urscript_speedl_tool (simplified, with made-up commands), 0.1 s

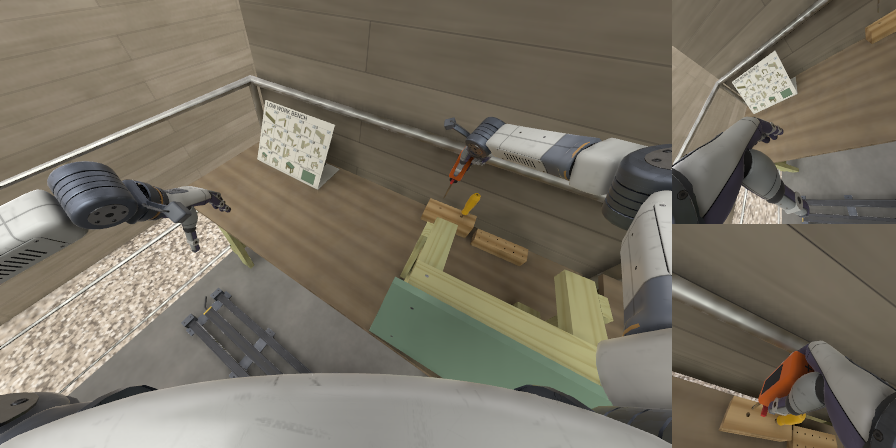R 430 488 631, -3 99 17, 69 -10 72, 37, tips 12 16 128, 21 69 128, -3 69 135, -10 43 56, -22 41 51. L -291 417 319, 0 100 0, -25 0 -97, 96, tips 15 13 123, 21 -106 124, 4 -106 126, -12 -107 121, -28 -105 102. Base. Head 0 52. Camera 764, 0 79 62, 100 0 0

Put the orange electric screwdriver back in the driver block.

right: speedl(in_tool([-0.012, 0.002, 0.052, -0.07, -0.03, 0.04]), a=5)
right: rq_move(196)
right: set_thumb([0.000, 0.000, 0.000])
right: set_index([0.000, 0.000, 0.000])
right: set_middle([0.000, 0.000, 0.000])
right: set_ring([0.000, 0.000, 0.000])
right: set_little([0.000, 0.000, 0.000])
left: speedl(in_tool([0.000, 0.000, 0.000, 0.00, 0.00, 0.00]), a=5)
left: rq_move(0)
left: set_thumb([0.000, 0.000, 0.000])
left: set_index([0.000, 0.000, 0.000])
left: set_middle([0.000, 0.000, 0.000])
left: set_ring([0.000, 0.000, 0.000])
left: set_little([0.000, 0.000, 0.000])
set_base([0.000, 0.000, 0.00])
set_head([0.00, 0.00])
